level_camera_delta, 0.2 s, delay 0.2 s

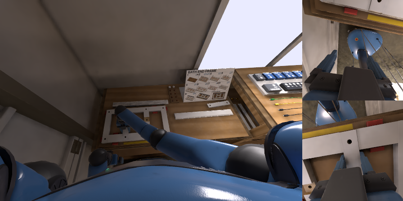R -198 832 277, -1 97 -26, -100 -3 -9, 44. L -229 758 57, 0 100 0, 100 0 8, 94. Base. Head -4 56. Camera 1682, 0 83 56, 100 0 0

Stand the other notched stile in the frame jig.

R500505500501499498490 L501500500 B500500500
